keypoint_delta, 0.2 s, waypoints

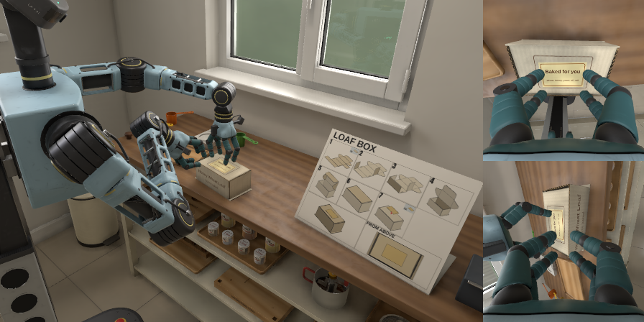R -133 571 1050, 57 68 45, -51 73 -46, 18, tips 18 -17 130, 19 17 131, -19 17 131, -19 -18 131. L -52 602 1119, -2 100 -3, 69 0 -73, 55, tips 19 36 131, 19 -35 131, -19 -35 131, -19 35 131. Base. Camera 718, 1 48 87, 100 -2 0

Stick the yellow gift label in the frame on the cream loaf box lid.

R500500500t500500500i500499499m500499500r500500500 L511507508489500500497499491t500495500i500505500m500505500r500495500 B500500500
